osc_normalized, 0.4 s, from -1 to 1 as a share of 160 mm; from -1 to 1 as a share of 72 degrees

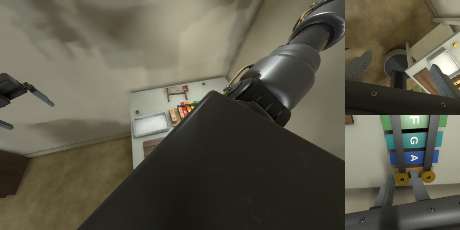R 68 -752 84, 0 0 -100, 90 -43 0, 31. L 589 101 373, 0 0 -100, 0 -100 0, 110. Base. Head -49 57. Camera 96 -53 691, 36 -41 -84, -75 -66 0

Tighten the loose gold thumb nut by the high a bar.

[-0.003, 0.004, -0.005, 0.000, 0.000, -0.004, 0.53, 0.000, 0.000, 0.000, 0.000, 0.000, 0.000, -1.00, 0.000, 0.000, 0.000, 0.000, 0.000]
